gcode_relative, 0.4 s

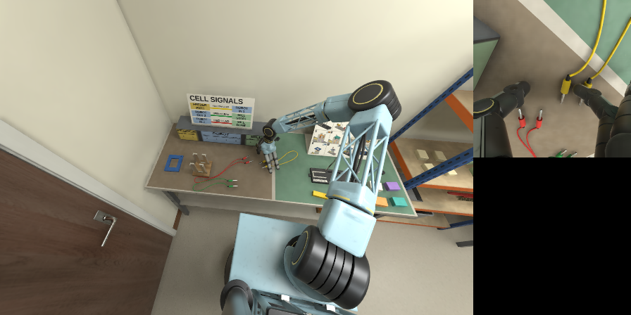R 673 150 29, -5 5 -100, -77 -64 0, 72, tips 0 -49 176, 30 124 158, 0 46 178, -30 125 157. Camera 10 216 1007, 54 9 -84, 17 -98 0

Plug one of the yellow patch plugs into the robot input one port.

G91 G1 X-17.9 Y-11.9 Z-5.1 A0.0 B0.0 C0.0 S72.1
